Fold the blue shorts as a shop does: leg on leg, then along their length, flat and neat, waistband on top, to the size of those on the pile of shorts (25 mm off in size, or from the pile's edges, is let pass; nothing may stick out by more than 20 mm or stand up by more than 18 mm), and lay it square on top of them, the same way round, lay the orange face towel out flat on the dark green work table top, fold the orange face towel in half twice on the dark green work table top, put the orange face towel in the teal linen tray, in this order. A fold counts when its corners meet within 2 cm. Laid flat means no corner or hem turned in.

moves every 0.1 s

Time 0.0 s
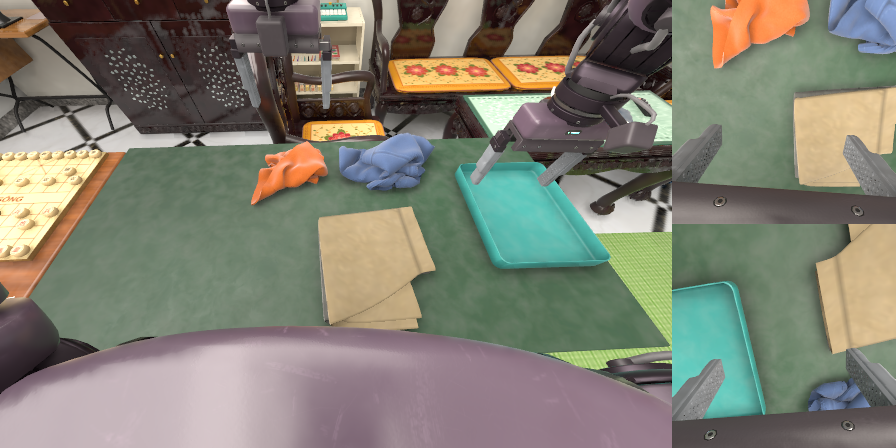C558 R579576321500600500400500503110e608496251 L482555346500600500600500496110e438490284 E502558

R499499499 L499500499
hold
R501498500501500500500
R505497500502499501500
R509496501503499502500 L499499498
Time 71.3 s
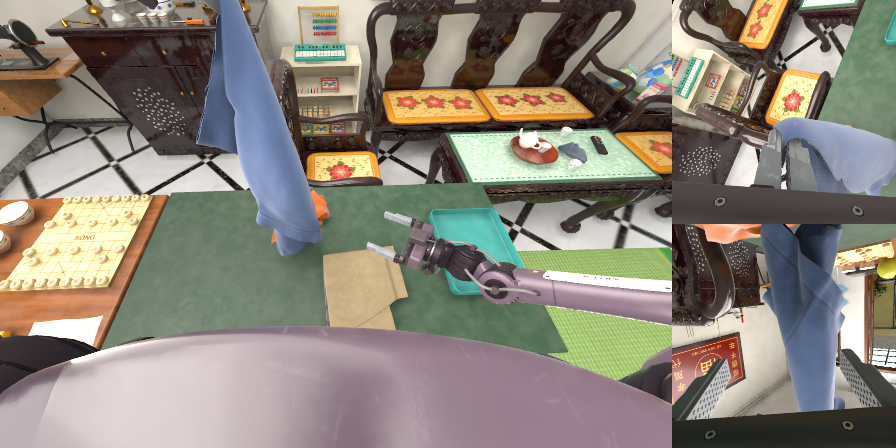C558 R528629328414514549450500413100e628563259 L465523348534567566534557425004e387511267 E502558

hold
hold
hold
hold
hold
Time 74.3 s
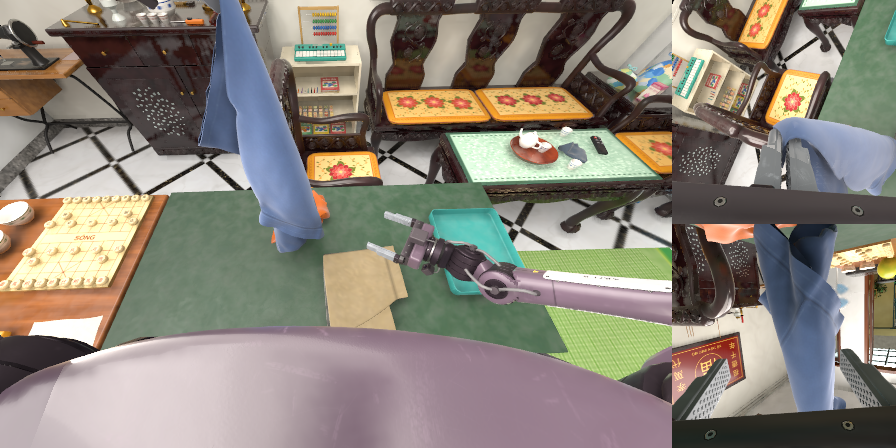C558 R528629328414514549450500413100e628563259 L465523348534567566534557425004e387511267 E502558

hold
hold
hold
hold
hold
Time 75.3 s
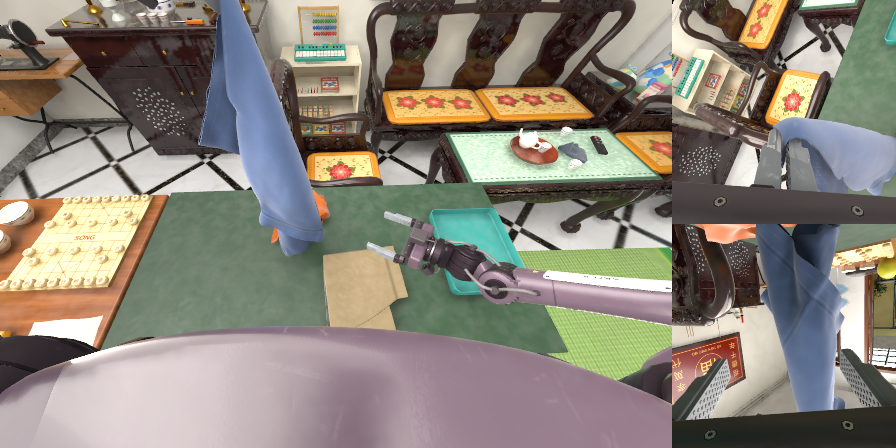C558 R528629328414514549450500413100e628563259 L465523348534567566534557425004e387511267 E502558

hold
hold
hold
hold
hold
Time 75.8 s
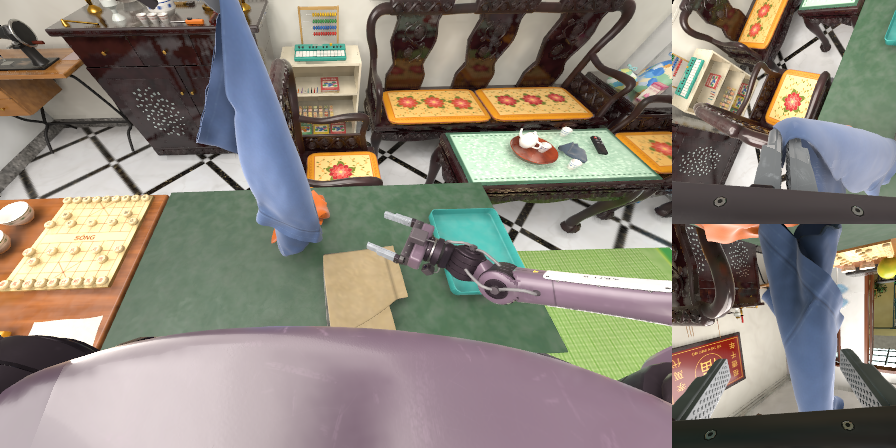C558 R528629328414514549450500413100e628563259 L465523348534567566534557425004e387511267 E502558

hold
hold
hold
hold
hold
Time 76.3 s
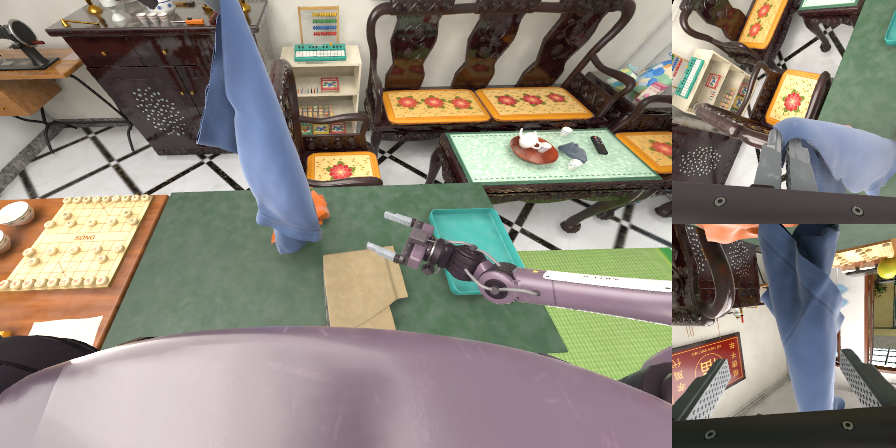C558 R528629328414514549450500413100e628563259 L465523348534567566534557425004e387511267 E502558

hold
hold
hold
hold
hold
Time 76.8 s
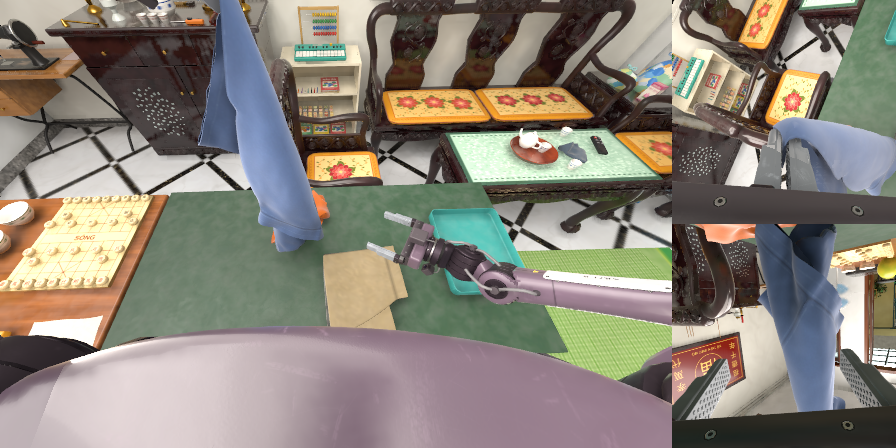C558 R528629328414514549450500413100e628563259 L465523348534567566534557425004e387511267 E502558

hold
hold
hold
hold
R499499498500501500500 L501498499500498499500
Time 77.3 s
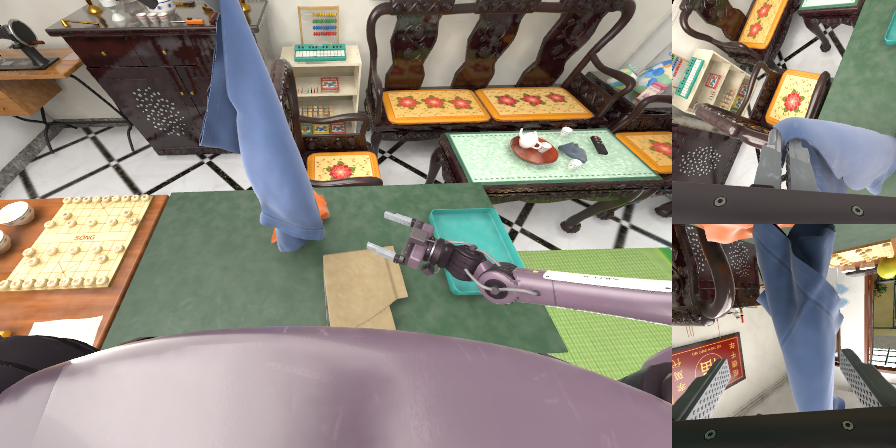C558 R528629328414514549450500413100e628563259 L465523348534567566534557425004e387511267 E502558

R499499498500502500500 L503498500500496499500
R500499498500503500500 L506498502499494498500e506491503
R500499498500504500500e500503497 L507498503499492496500
R499500498500504500500 L507497502499491496500e508489502
R499500497500504500503 L506498502499492496500
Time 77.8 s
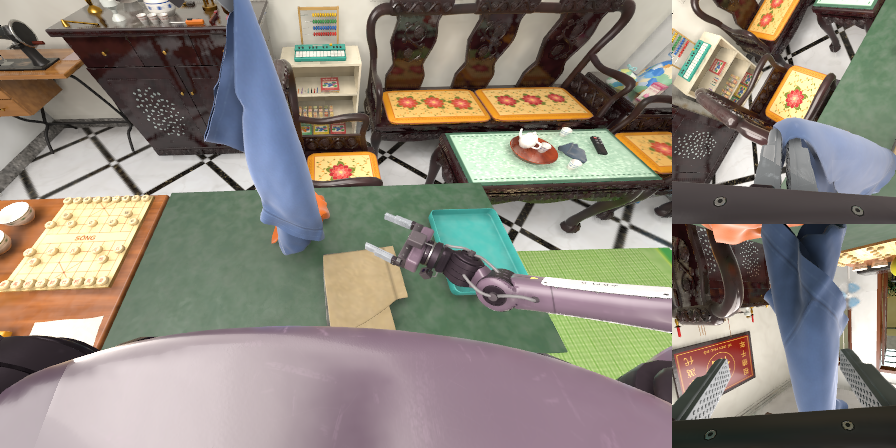C558 R528629327418514555445500417100e628564258 L468523350529567569547553429004e390508268 E502558

R499499498500504500500 L506497502499492496500
R499499498500504500500 L505498503499491496500e510489502
R499499498500504500500 L506498503499491496500e511487499
R499499497500504500495 L506499502499492496500
R499499497500504499500 L507499502499492496500
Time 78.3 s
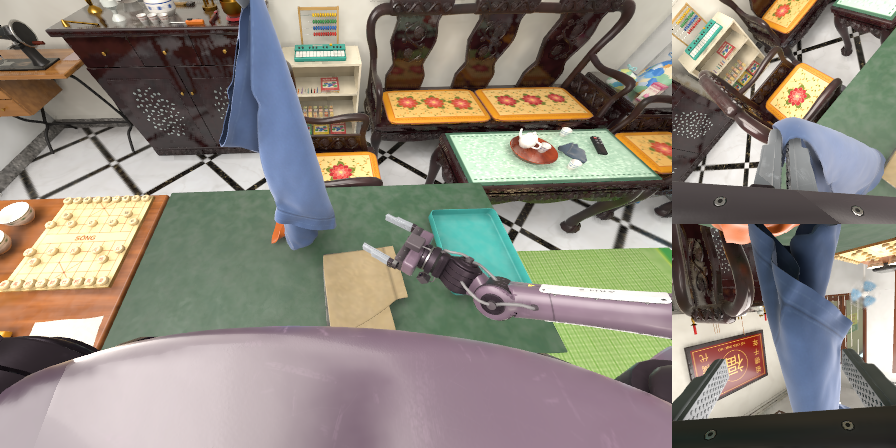C558 R527629326422514561438500421103e628565257 L472522352522567571561547437004e396502269 E502558

R499499498500504499494 L507498503499492496500
R499499498500504500504 L506498503499491496500
R499500498500504500500 L506498503499491496500e513490504
R500500498500504500500 L507498502499492496500e514488500
R500499498500504500500 L506498502499492496500e515487498
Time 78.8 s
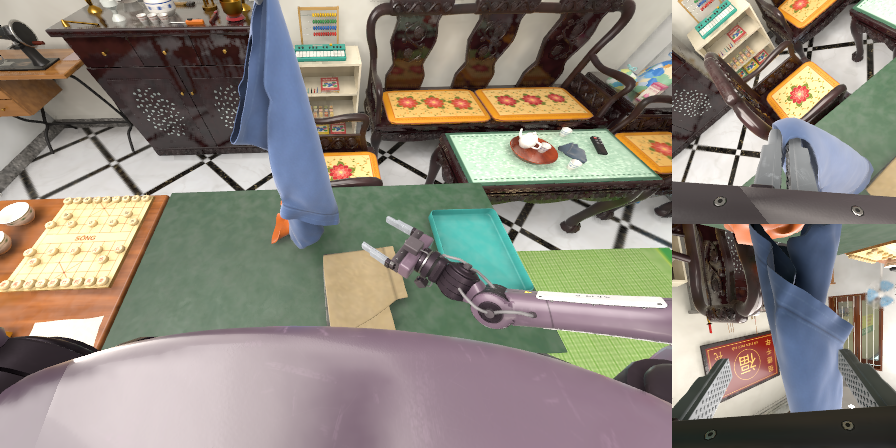C558 R528629326427515566433500426097e628566257 L476522354516567572573541446004e402497271 E502558

R499499497500504500500 L506498502499492496500
R499499497500505500500 L506498502499491496500
R498500498500504500503 L505499503499491496500
R499500499500504500500 L506499503499492496500e516491501
R499499498499504500495 L506498502499492496500
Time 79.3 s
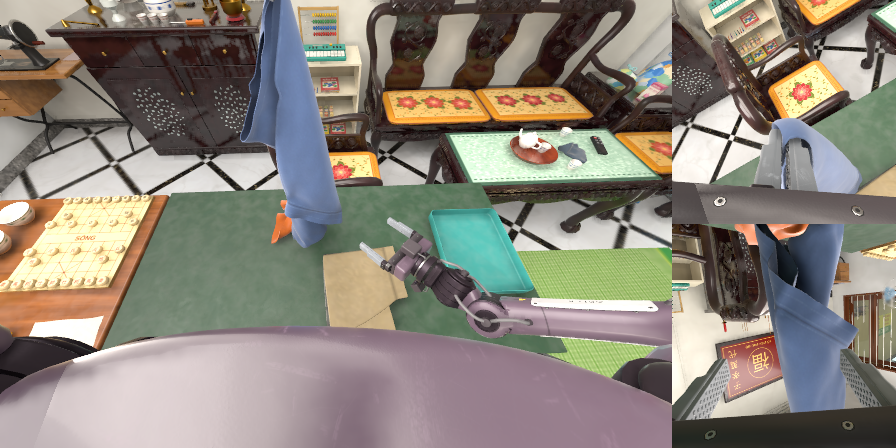C558 R527629326432515572427500431100e627568258 L479522357509569572584534457004e410492272 E502558

R498499497499504499500 L507497501499491496500e518490499
R498500497500504499500 L507498501499491496500
R499500498501504500504 L507498502499492496500
R499499498500504500500 L506499503499492496500e518492501
R499499498500504500500 L505499503499491496500e519490497
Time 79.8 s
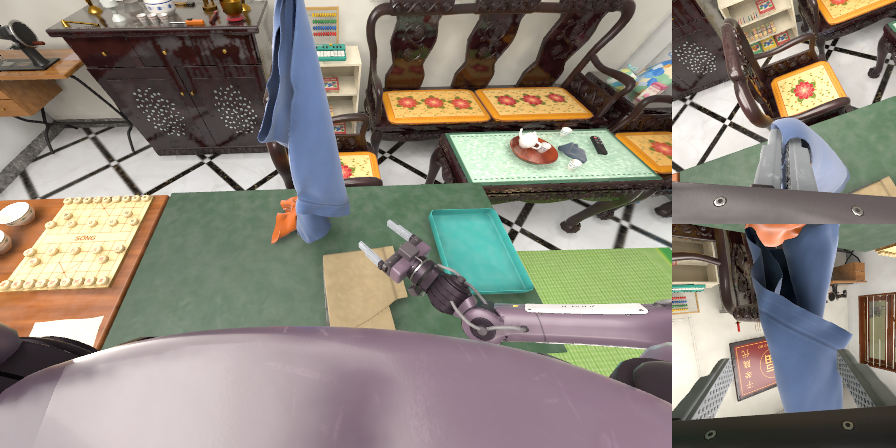C558 R527629325439516577422500438094e626571258 L484522359501570571593526473004e420487272 E502558

R499499497500504500500 L506498502499491496500
R499500497500504500500 L506497502499492496500
R499499498500505500500 L505498502499492496500e517497504
R498499498500505499503 L504499502499492496500e518496500
R498499498500504499500 L505499502499491496500
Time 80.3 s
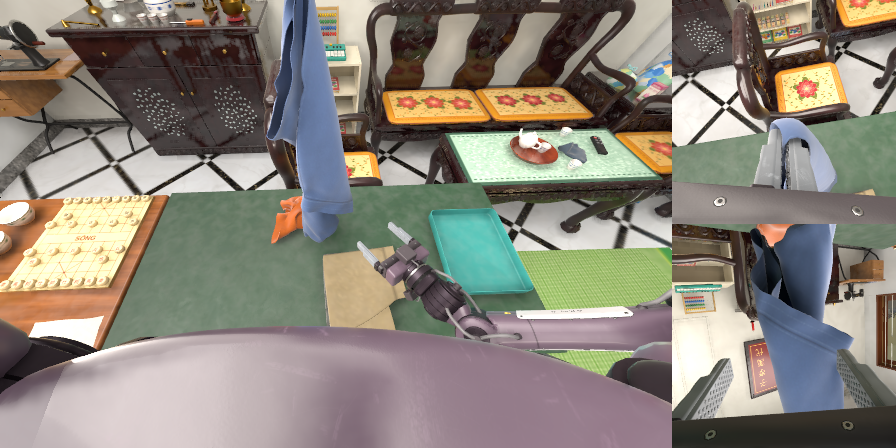C558 R527629324445517582417500445094e624574259 L487521361495572569597518487004e429484272 E502558

R498499497500504500500 L506498501499491496500
R499499498500504500495 L506499502499492496500e520497501
R499500498500504500494 L506499502499492496500e521495497
R498499498500504500500 L506498502499491496500
R498499498500504499500 L506498501499491496500
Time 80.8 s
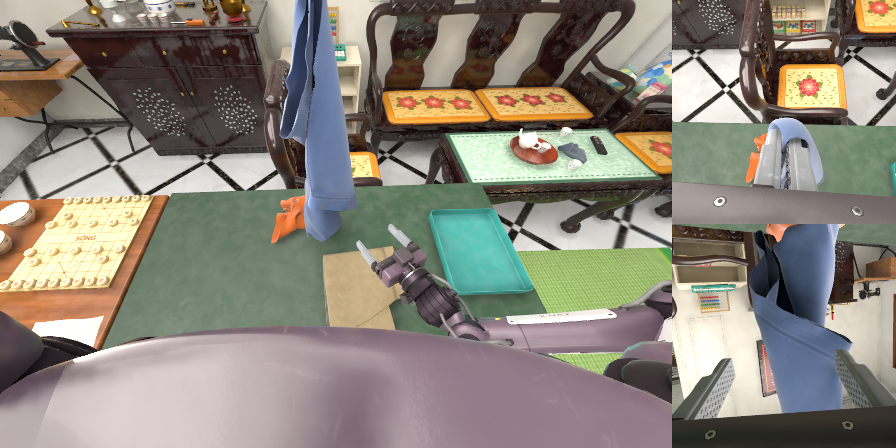C558 R526629324452517586413500451091e622578261 L492521363489575565599511504004e440482272 E502558

R498500497500504500500 L505499502499492496500
R499500497500504500500 L505499502499492496500e519501502
R499499498500503500500 L503498501500493497500
R499499498500502500500 L503497500500495498500
L501499499500498498500
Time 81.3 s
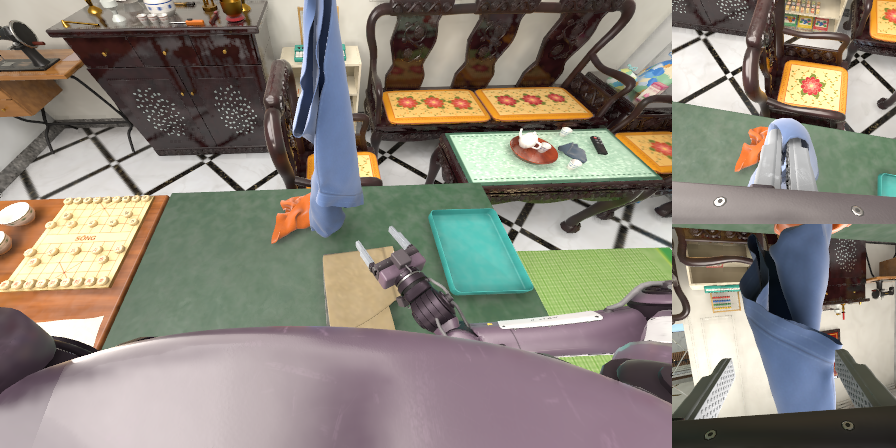C558 R526630323457517588410500456091e620581262 L495521365485577562599506516004e449483273 E502558

hold
R498499499
hold
hold
hold
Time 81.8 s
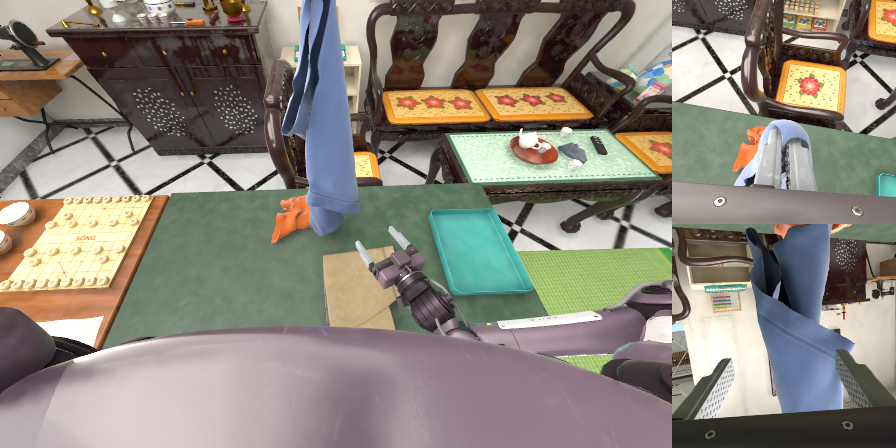C558 R526629323457517588410500456091e620581262 L495522365486577563599505515004e449483274 E502558

L498498497
hold
hold
hold
hold
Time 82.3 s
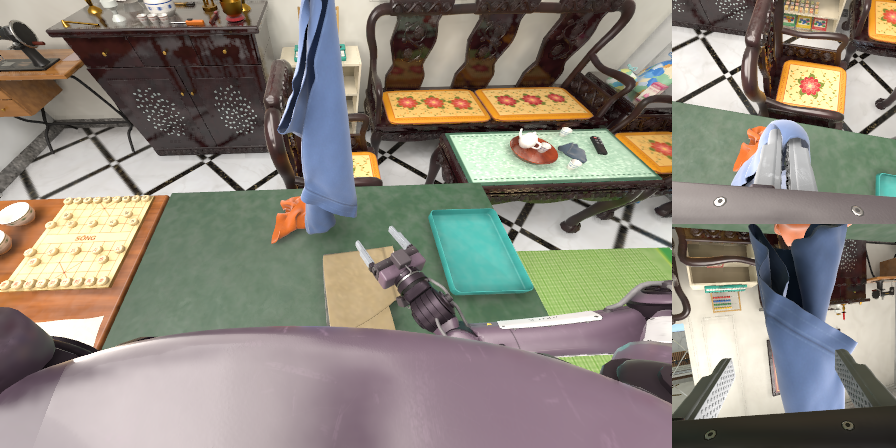C558 R526629323457517588410500456091e620581262 L494521365486577563599505515004e448483273 E502558

hold
hold
hold
L498499498
hold
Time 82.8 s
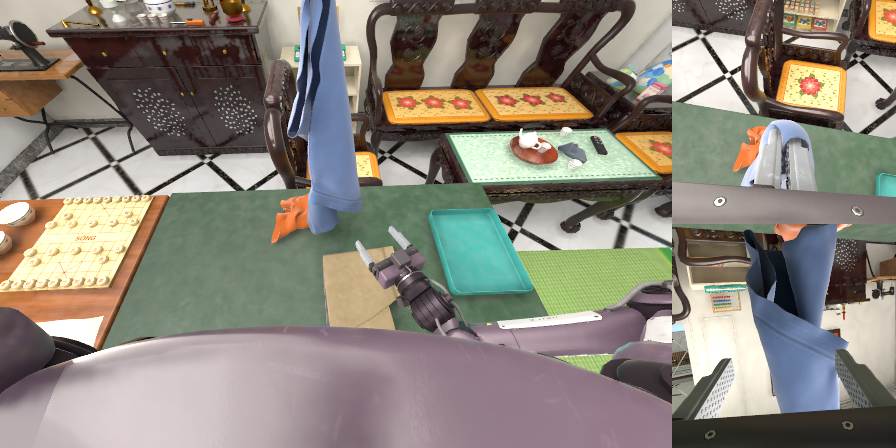C558 R526629323457517588410500456091e620581262 L494521365486577563599505515004e448483273 E502558

hold
hold
hold
hold
hold
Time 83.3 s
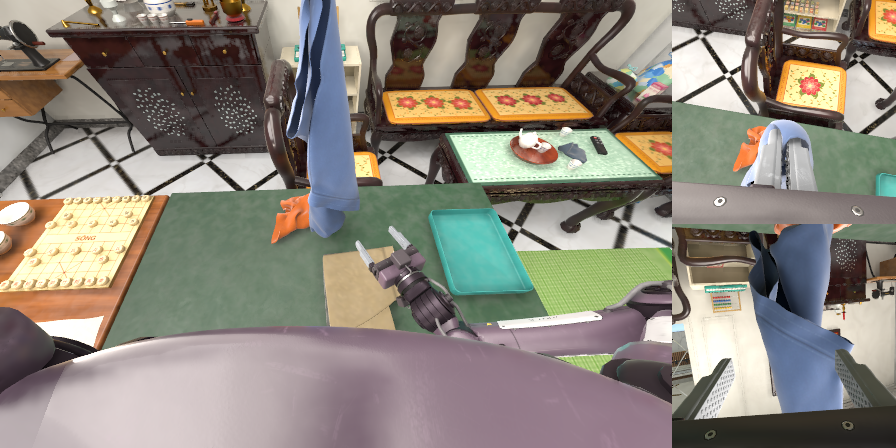C558 R526629323457517588410500456091e620581262 L494521365486577563599505515004e448483273 E502558

hold
hold
hold
hold
hold
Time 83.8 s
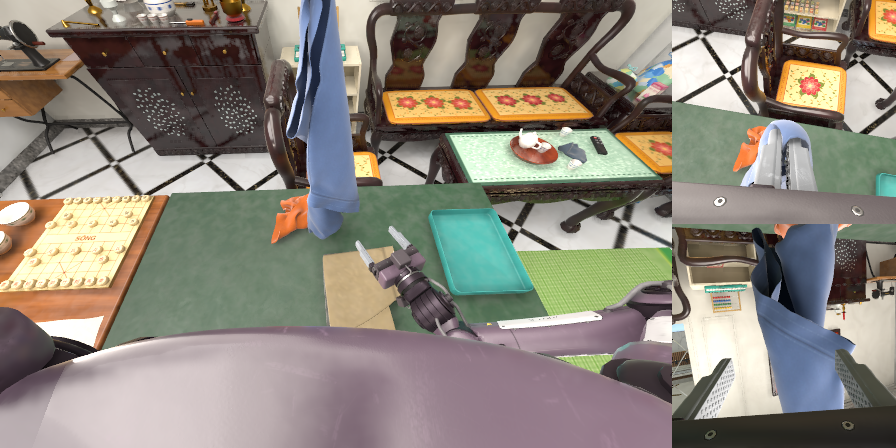C558 R526629323457517588410500456091e620581262 L494521365486577563599505515004e448483273 E502558

hold
hold
hold
hold
hold
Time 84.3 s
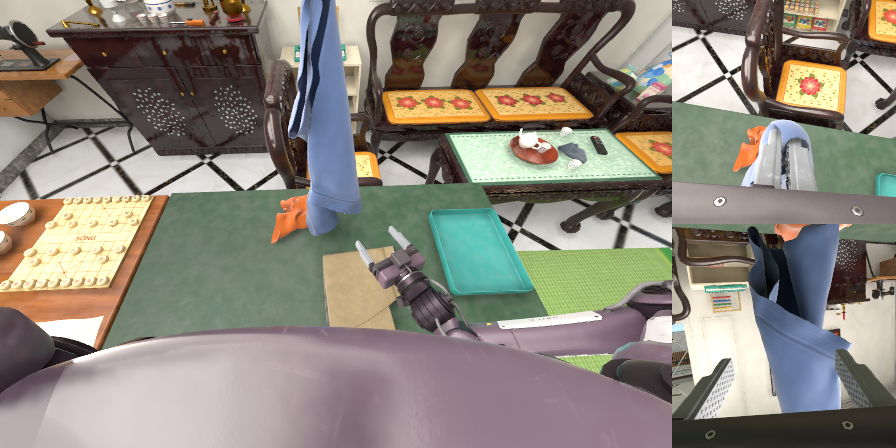C558 R526629323457517588410500456091e620581262 L494521365486577563599505515004e448483273 E502558

hold
hold
hold
hold
hold
